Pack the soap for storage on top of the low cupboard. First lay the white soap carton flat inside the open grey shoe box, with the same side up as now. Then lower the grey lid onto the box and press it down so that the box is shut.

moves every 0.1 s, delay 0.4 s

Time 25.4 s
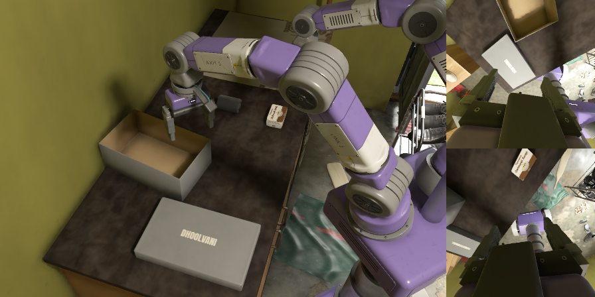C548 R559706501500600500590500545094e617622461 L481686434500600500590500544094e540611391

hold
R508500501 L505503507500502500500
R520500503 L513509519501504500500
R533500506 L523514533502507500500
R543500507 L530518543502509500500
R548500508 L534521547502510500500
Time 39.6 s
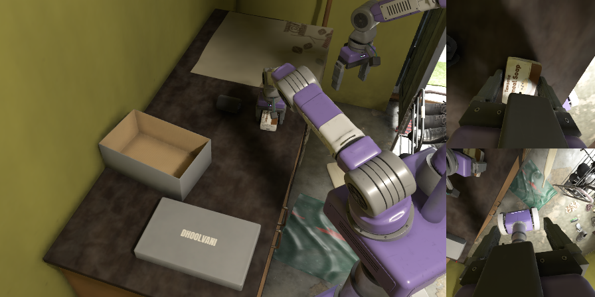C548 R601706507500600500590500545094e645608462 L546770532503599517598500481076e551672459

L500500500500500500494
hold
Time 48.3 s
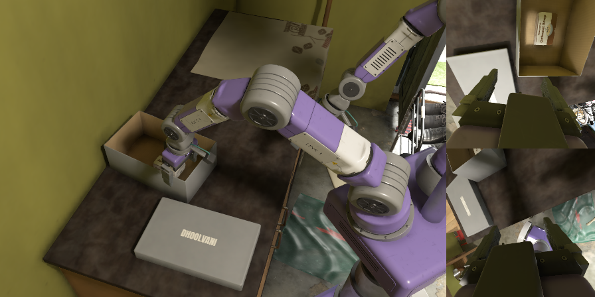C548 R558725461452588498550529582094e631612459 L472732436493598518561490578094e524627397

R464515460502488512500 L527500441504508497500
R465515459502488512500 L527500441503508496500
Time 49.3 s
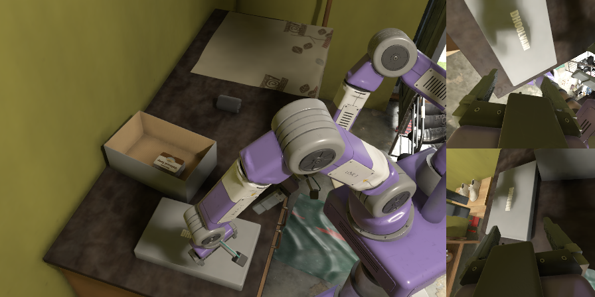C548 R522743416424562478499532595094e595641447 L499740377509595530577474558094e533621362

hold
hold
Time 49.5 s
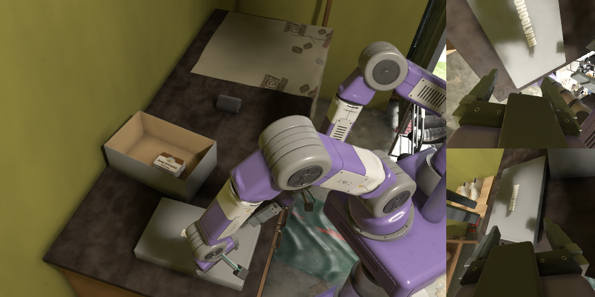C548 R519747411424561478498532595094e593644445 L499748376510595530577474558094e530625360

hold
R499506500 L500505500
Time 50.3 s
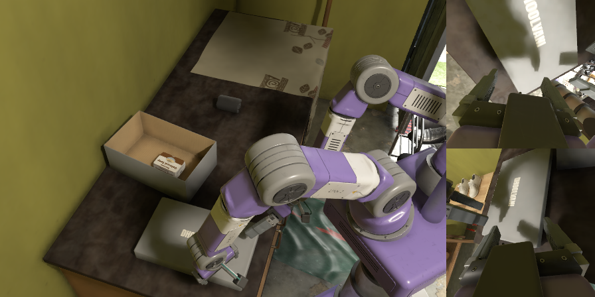C548 R518754408424561477497532595094e589651441 L499757376510595529577474558094e525633358

R497504495 L504505505
R496502494 L504503506
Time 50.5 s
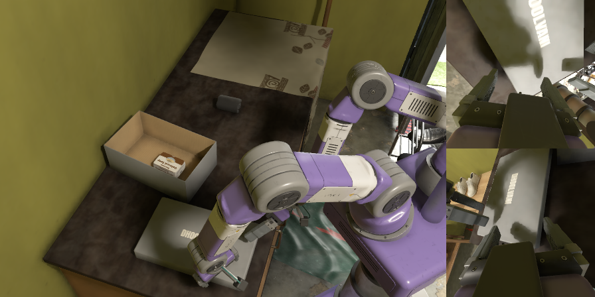C548 R518759408424561477497532595094e588655441 L499762376510595529577474558094e523636357

R495501494 L504501506
R496501494 L504501506
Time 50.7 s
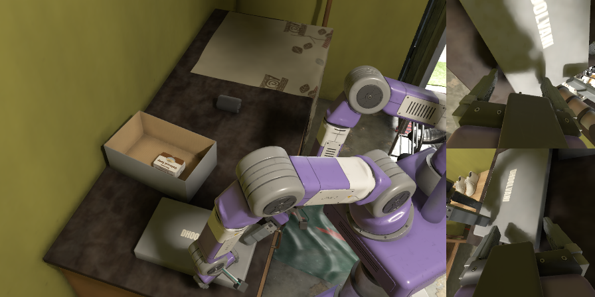C548 R517762407424561477497532595094e586659440 L500765377510595529577474558094e521639356

R496500493 L504501507
hold
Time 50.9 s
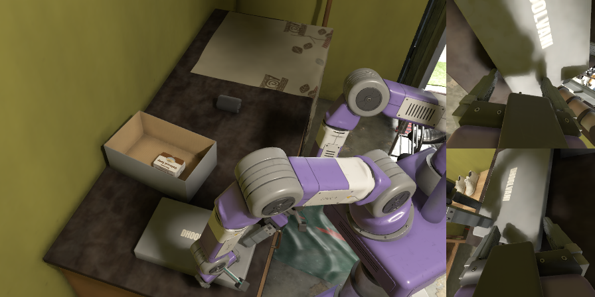C548 R517763406424561477497532595094e586659439 L501765378510595529577474558094e521640357

hold
R497488493 L504489507
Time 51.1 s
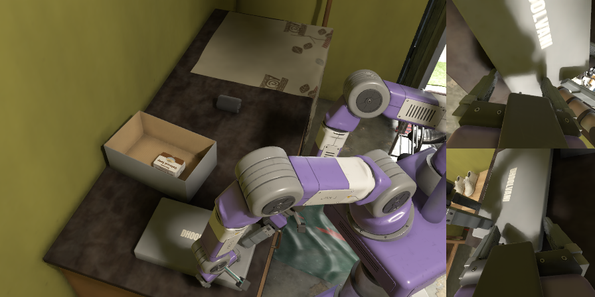C548 R516763406424562478498531595094e586659438 L501765378510595529577475559094e521639357

R497475493 L504477507
R498463493 L504465507
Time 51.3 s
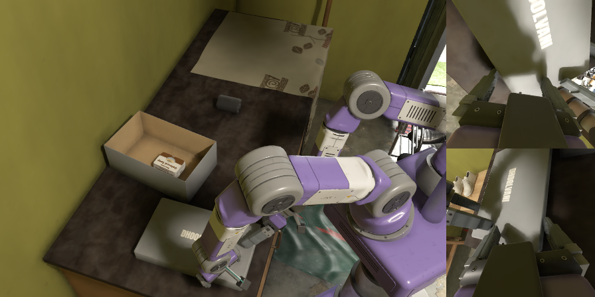C548 R516763406424562479499530595094e586659437 L501765378509595528577475559094e521639357

R498457493 L504460507
R497456493 L504459506502502499500
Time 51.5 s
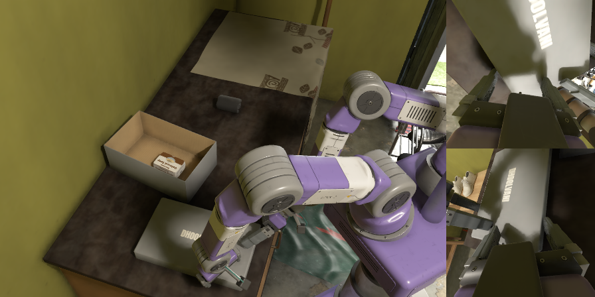C548 R516763406424562480499530595094e586659437 L501765378509596528577475559094e521639357

R497458493 L504461506
R498466493 L504468506
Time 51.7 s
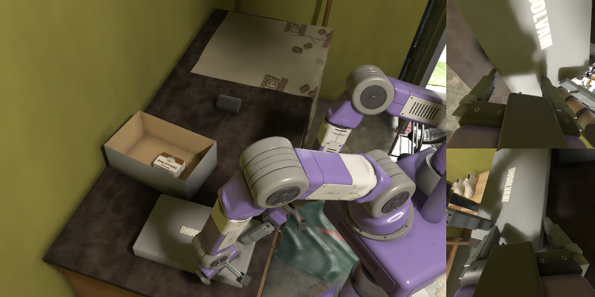C548 R516757406424562480500530595094e587655437 L501759378509596528577476559094e523635358

R498475493 L504477506
R497486493 L504489506
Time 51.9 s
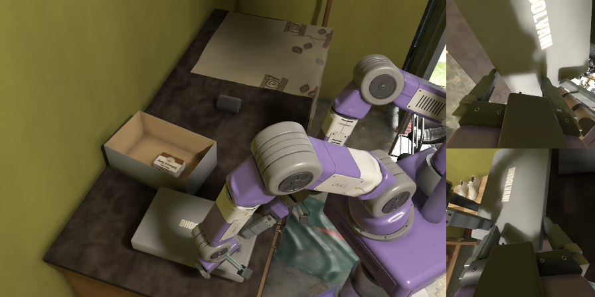C548 R516748406424562480500531595094e590648437 L501750378508596528577476559094e527628360

R497493493
hold
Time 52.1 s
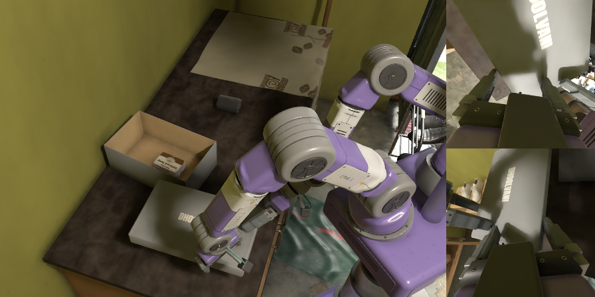C548 R516740406424562480500531595094e593641437 L501742378508596528577476559094e532622362

hold
R498485492 L505487506
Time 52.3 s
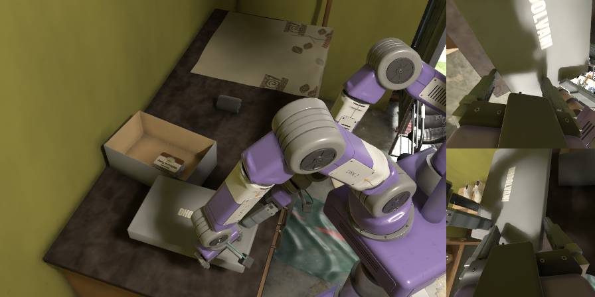C548 R516736406424562480500531595094e595637437 L501738379508596528577476559094e535619364

R497473494 L504475507
R494470501498498502500 L500472514
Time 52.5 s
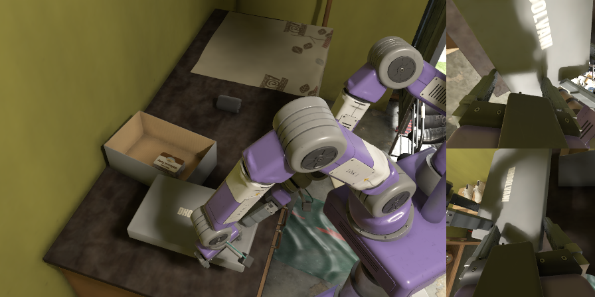C548 R516736406424562480500531595094e596636437 L501738379508596528577476559094e536618364

R490475509498499502500 L495477523501503498500
R483484520498500501500 L489486534501505498500
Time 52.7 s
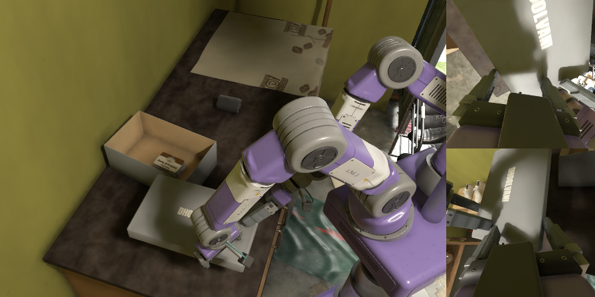C548 R516734406425562480500531595094e597634437 L501736379508596528577476559094e537617365

R480492529498500501500 L485494543501505498500
R478496533497500501500 L483499547501505497500
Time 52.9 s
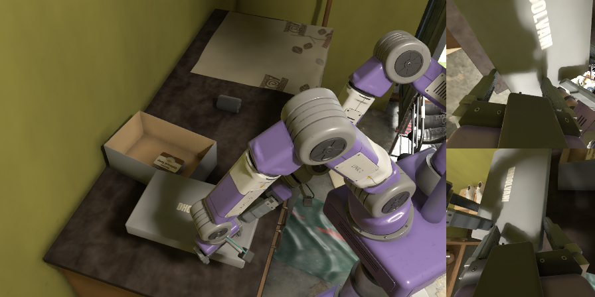C548 R516729407424562480500531595094e598632437 L501731379508596528577476560094e539615366

R478497534497501501500 L482499548501505497500
R478498534497501501500 L483499548501505498500
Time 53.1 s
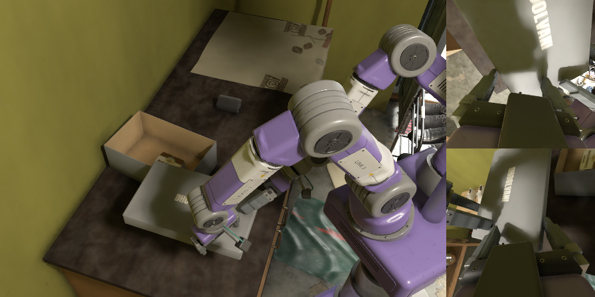C548 R513724413424562481502531595094e601629441 L497726385509596527578477558094e541613369

R478498533497500501500 L483499548501505498500
R478498534498500502500 L483500548501505498500
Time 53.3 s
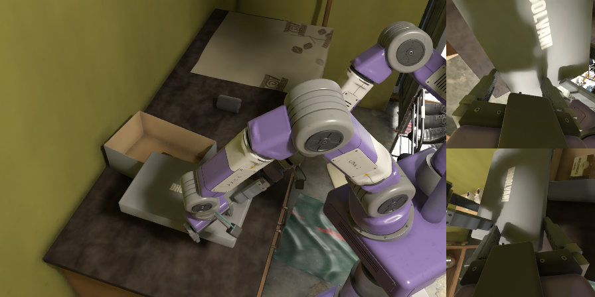C548 R509724421424562482503532595094e601631447 L493726394510596526579477557094e537615370

R478498533498501502500 L483500548500505498500
R478497533497501501500 L483499548500505498500
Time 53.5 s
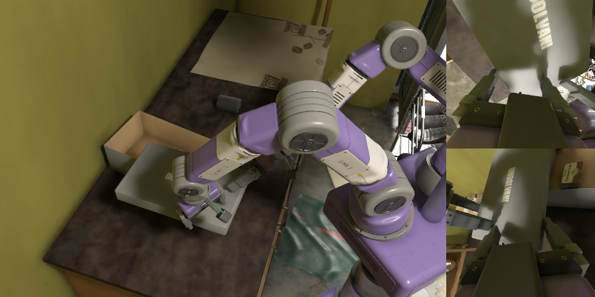C548 R505724429424563483506533594094e601634453 L488725403511596525580477555094e534617373

R478497533497501501500 L483499548501505498500
R477498533497501502500 L483499548501505498500
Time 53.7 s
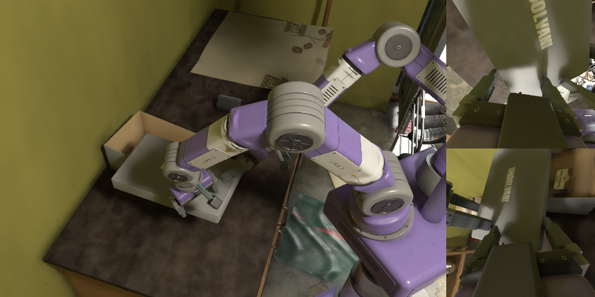C548 R502724436424563483507534594094e601636456 L484725409512596524581477554094e532619374

R477498533497501502500 L483499548501505498500
R478498534498501501500 L483499548501505498500
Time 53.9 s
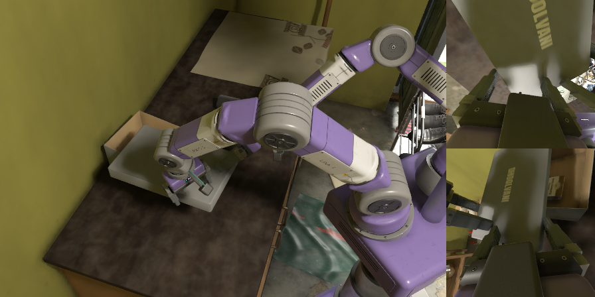C548 R497724446424563485510534593094e602643463 L479725420513597522582477552094e526624381

R478498533498501501500 L484500548501505498500
R478499531497501501500 L484500546501504498500
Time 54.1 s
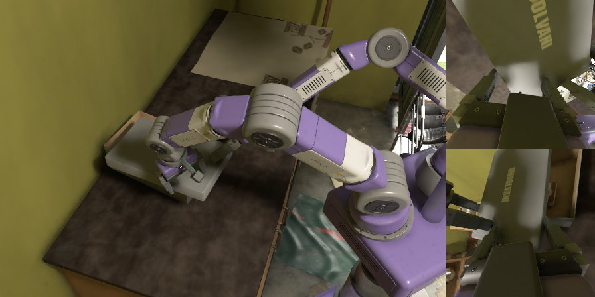C548 R493723455423563486512535593094e602648467 L474725429514597521583477551094e522629386

R481501527 L487502541501504498500
R487508515498499502500 L494509529
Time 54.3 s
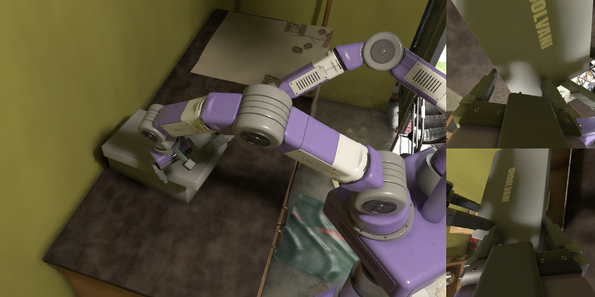C548 R488723463423563487514536592094e601654470 L469724438515597520584477549094e518634391

R493513502498499502500 L500515516
R496509494 L504511508502502499500
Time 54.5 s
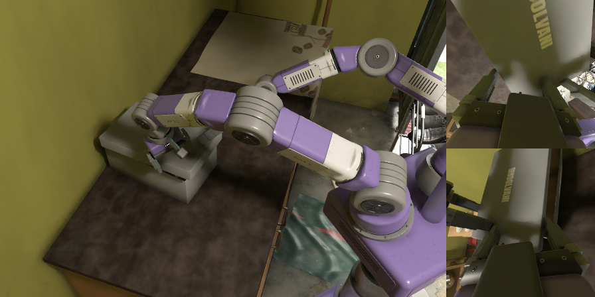C548 R485723470423563488516536592094e600657471 L466724444515597519585477548094e516637395

R497503493
hold
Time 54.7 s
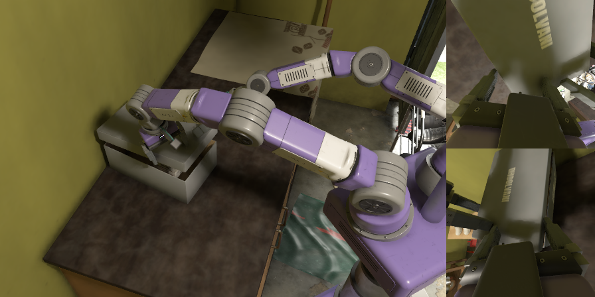C548 R482724476423563488517537592094e599664471 L463725451516597519585477547094e514644401

R497499493
L505500506
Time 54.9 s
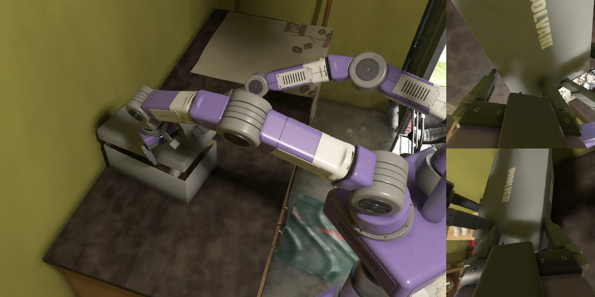C548 R482727477423563489517537591094e598668471 L462728453516597518585477546094e513648404

R497500492 L505501506501502498500
R498502492498499500500 L505504506501503497500
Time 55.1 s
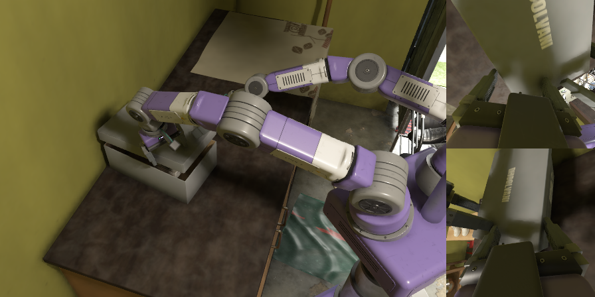C548 R482727477423563489517537591094e598669471 L462729453516597519586477546094e513648404

R498506492497500500500 L506508506501503496500
R497508492 L505510505
R497509491 L505510504501502498500
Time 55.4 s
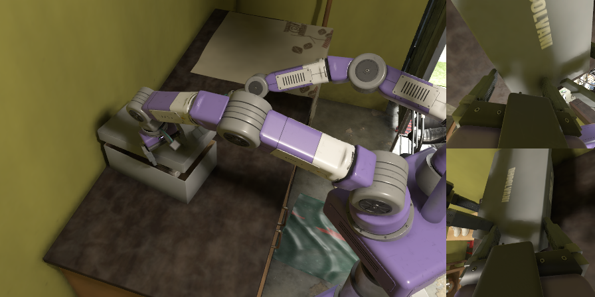C548 R482727477423563489517537591094e597669471 L462729453516597518586477546094e513648404

R498506489498498501500 L507508502
R499504487 L508505500
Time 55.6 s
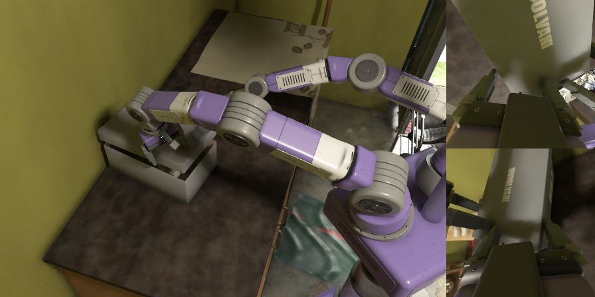C548 R482728477424564489518537591094e597669470 L462730453517597518586477546094e512650405

R499501485 L507502498
R499500485 L507502499e499499491
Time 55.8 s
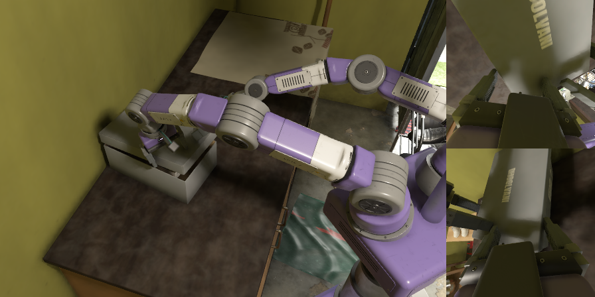C548 R482730477424564489519538591094e597670470 L462731453518597517586476546094e512651405

R499501487 L507503500502502498500e498501493
R498502489499498501500 L506504502
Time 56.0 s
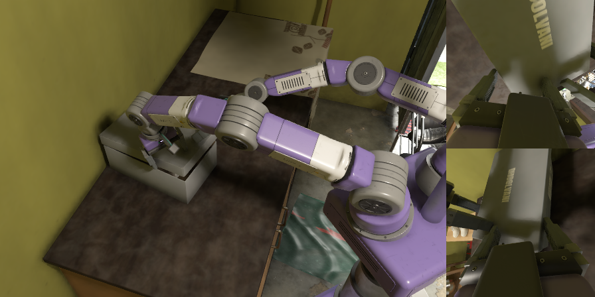C548 R482732477424564489519538591094e597671470 L462733452518597517586476546094e512651405

R497504490500498501500 L506506503503502497500
R497505491501498501500 L505509504504501498500
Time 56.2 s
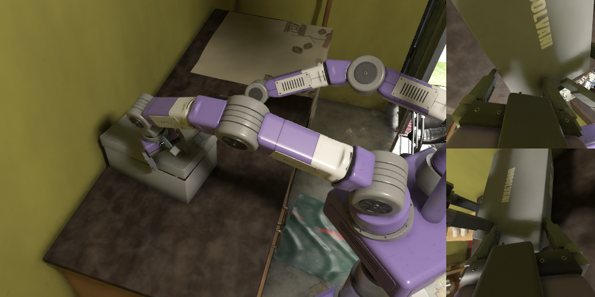C548 R483732475424564489519538590094e597670470 L463733451518597517586477546094e512650404

R497507491502498502500 L505511504505501498500
R497507491 L506509504505502499500
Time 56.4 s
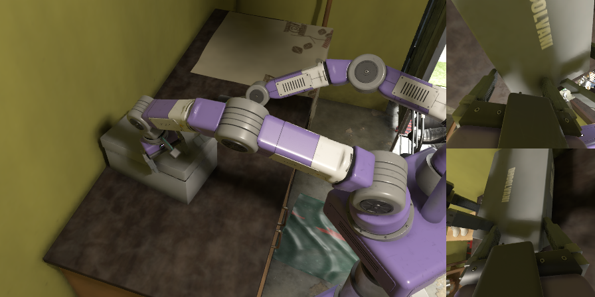C548 R483733474424564489519538591094e597669470 L463734449518597517586476545094e511650402

R497504492500498502500 L506506505
hold
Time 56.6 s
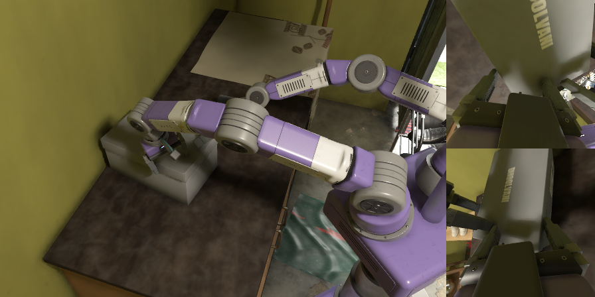C548 R483734474424565490519536591094e597669469 L463736449518597518586475545094e511651401

hold
R497504492499498501500 L505506506503501498500
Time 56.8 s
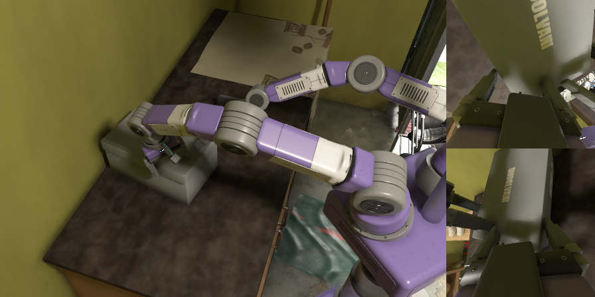C548 R483736473424565492519534592094e596669469 L463738449518596520586475545094e511652400

R497509492500498501500 L506511506
R497511492500498502500 L506513505503502498500
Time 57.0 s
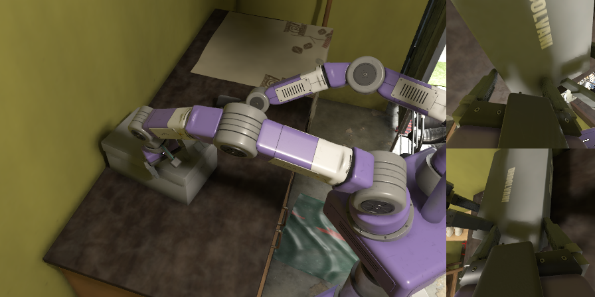C548 R483737473424564492519534592094e596670469 L463739448517596521586475544094e511651399

R497510492 L505511505
R497508493 L505509506
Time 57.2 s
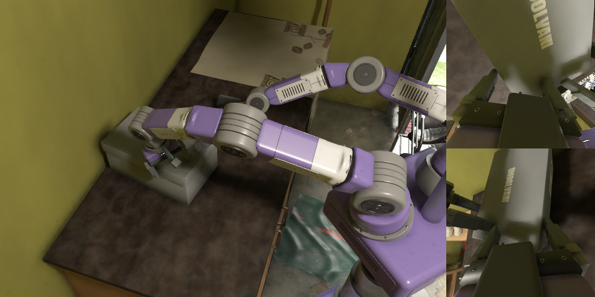C548 R483737473424564492519533592094e596670469 L463739449517596522586475544094e510652399

R497507493 L506508506
R497508493498498500500 L506509505
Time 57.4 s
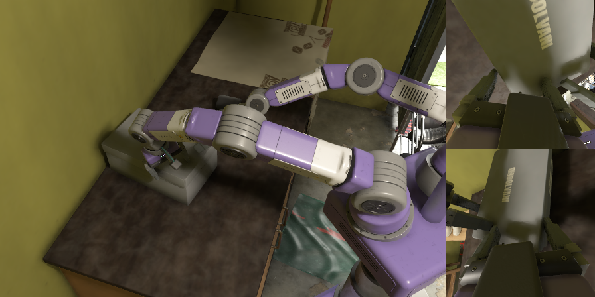C548 R483739473424565493519532593094e596671468 L463742449517596523586474544094e510653399

R497509492 L506511505
R498509492 L506510506
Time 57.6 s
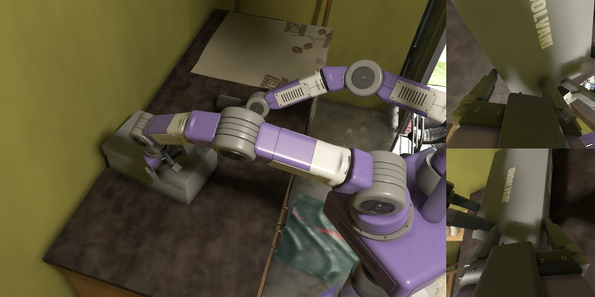C548 R483741473424564493519532593094e596672468 L463743448517596523586474544094e510654399

R498507492
hold
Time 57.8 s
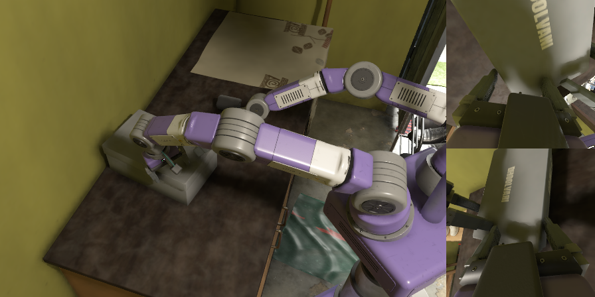C548 R483742473423564493518532593094e596673468 L463744449516596523586475544094e509655399

hold
R498501492 L505505506
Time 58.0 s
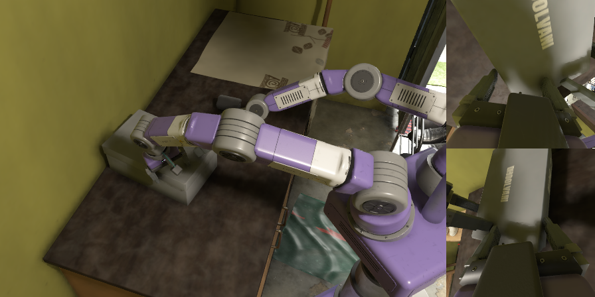C548 R483743473424564494519531593094e595675468 L463745448517596524586474544094e509655399

R498496492 L506500506
R498492492498498501500 L506496506
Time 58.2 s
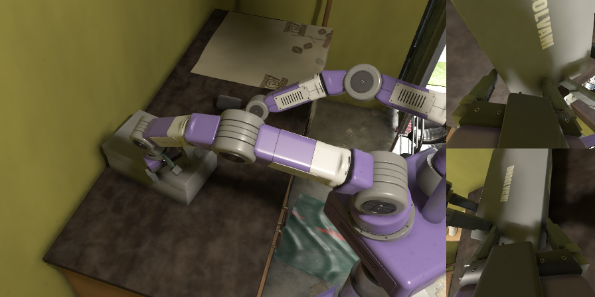C548 R483743473424564494518531593094e595675468 L463745448517596524586474544094e509656399

R498490492 L505493506
R498492492
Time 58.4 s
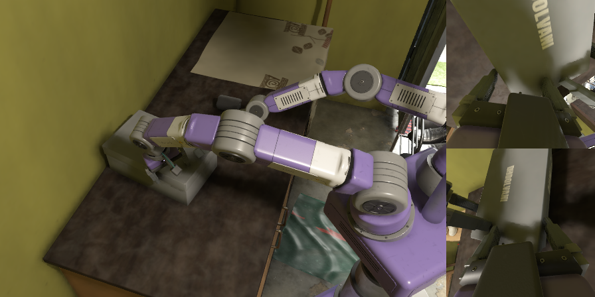C548 R483743473423564494518531593094e595675468 L463745448517596524586474544094e509656399

R497496492 L505498506
hold
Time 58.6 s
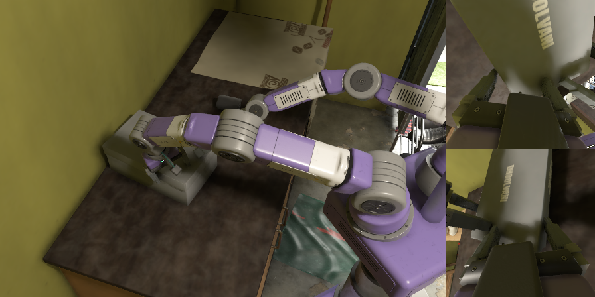C548 R483742473424565493519532593094e596673468 L463744448518596523586473544094e509655399

hold
hold
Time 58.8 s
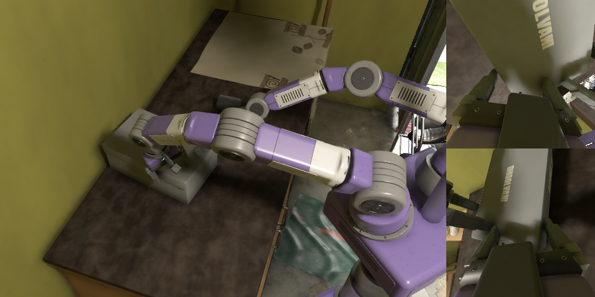C548 R483741473424564493518532593094e596672468 L463743448518596523586473544094e510654399

R497500492 L505502506
R497502493 L504505506
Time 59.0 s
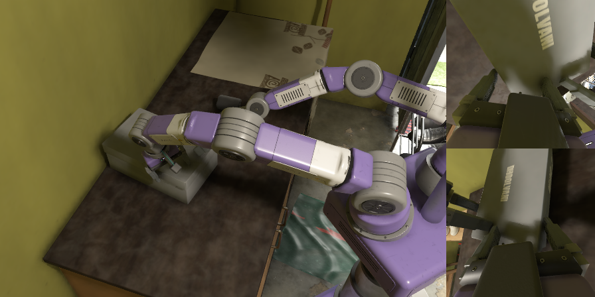C548 R483741473424564493519532593094e596672468 L463743448518596523586473544094e510654399

R497503493498498501500 L504506506
R497502493 L504504506
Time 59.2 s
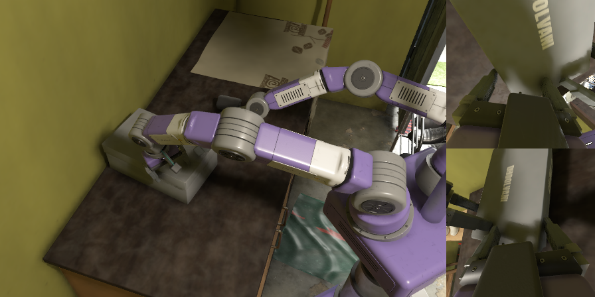C548 R483741473424565493519532593094e596672468 L463743448518596523586473544094e510654399

R500500495 L502502503
R502498498 L499501500
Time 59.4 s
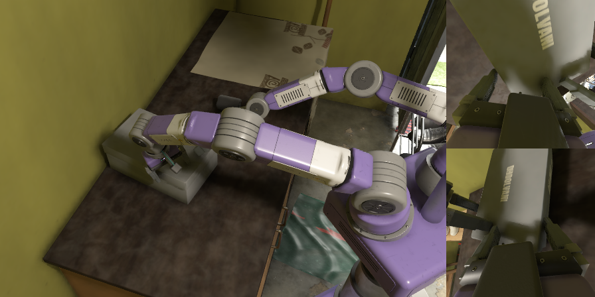C548 R483741473424565493519532593094e596672468 L463743448518596523586473544094e510654399

R505496502 L496499497
R507494505 L493496494
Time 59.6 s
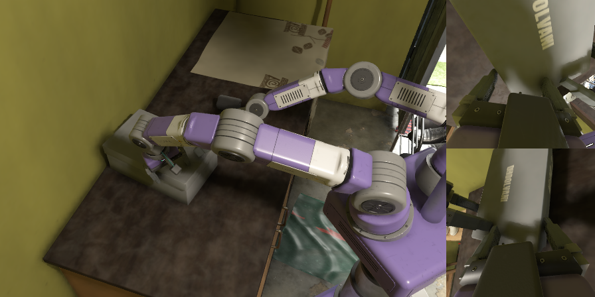C548 R483743473424565493519532593094e595674468 L463745448518596523586473544094e509655399

R508487506 L494488492
R509479504 L497479492
